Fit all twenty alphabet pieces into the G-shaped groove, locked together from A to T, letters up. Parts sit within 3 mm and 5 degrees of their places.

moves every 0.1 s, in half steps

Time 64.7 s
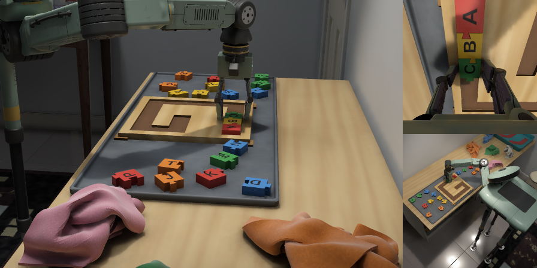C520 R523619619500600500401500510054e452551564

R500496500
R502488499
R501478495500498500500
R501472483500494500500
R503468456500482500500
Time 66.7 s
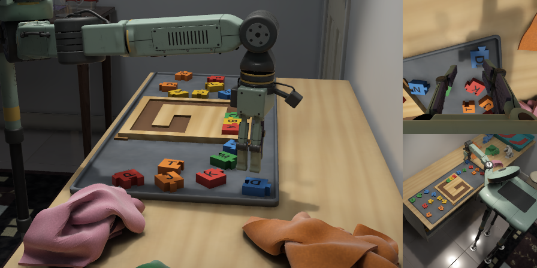C520 R528613527500600501468501405054e442562553

R507516465497484499500
R506514487497494499500
hold
hold
R503498501
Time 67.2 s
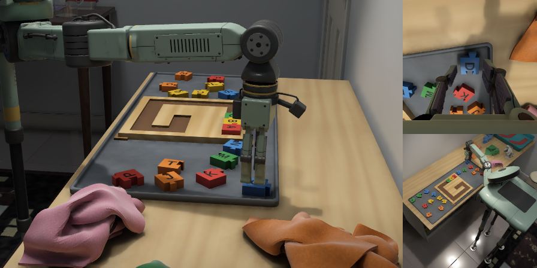C520 R529616522500600500475500403055e445564555

hold
hold
hold
hold
R501510502
R503518501
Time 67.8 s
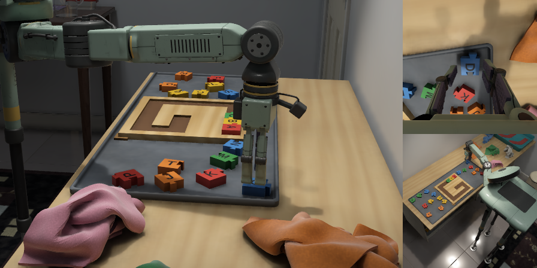C520 R529617522500600500475500403054e445564555

R502524499
R502520499
R502516499
R502512499500500500479
hold
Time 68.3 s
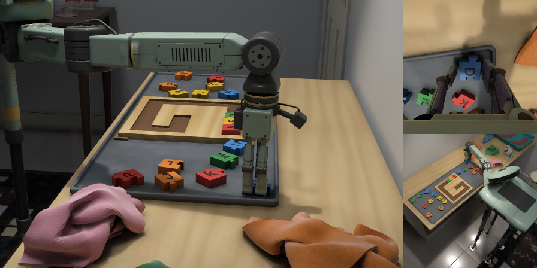C520 R529621522500600500475500403051e445566555

R500504500
hold
hold
hold
hold
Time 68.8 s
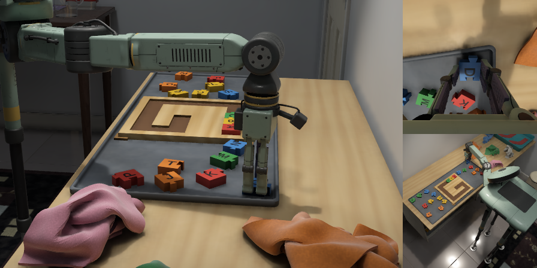C520 R529621522500600500475500403042e446566555

hold
R500498500
R502488499
R502474499
R500456504
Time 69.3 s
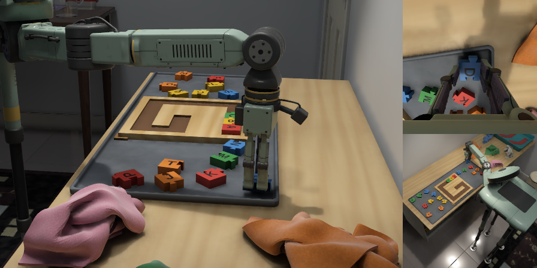C520 R530618522500600500475500403042e446565555

R499446510
R499450514
R499462514
R499480510
hold
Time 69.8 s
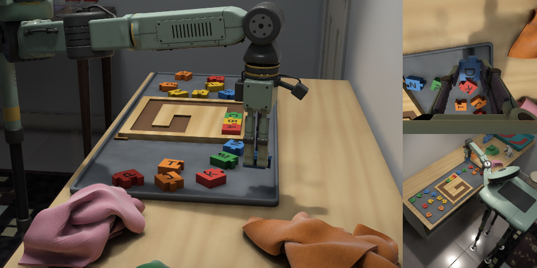C520 R529608525500600500475500403042e446560556

hold
hold
hold
R500500507500496500500
R500500519500490500500
R499500548500478500500
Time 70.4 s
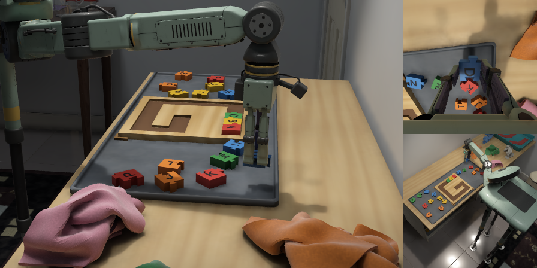C520 R529608528500600500480500402042e445560555

R496500578500464500500
R493500607500450500500
R492500629503440501500
R492500643503434501500
R489498647501432502500
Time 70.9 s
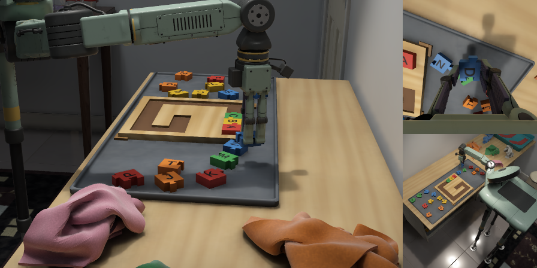C520 R528609559501600499529499404042e438558552

R490498644501434502500
R491500646503432501500
R494500644503432501500
R496500643501434502500
R494502644501434502500
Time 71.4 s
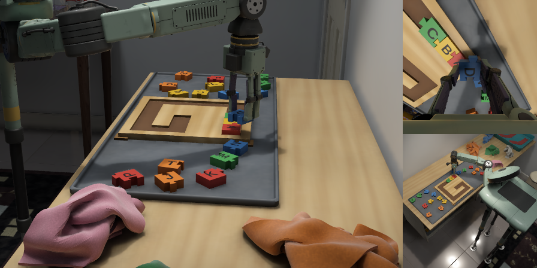C520 R526609596500600499578500438042e444558555

R492504648503432501500e553510538
R492508636502436499500e552514539
R493514626502442499500
R494516602500454500500
R497516568500468500500
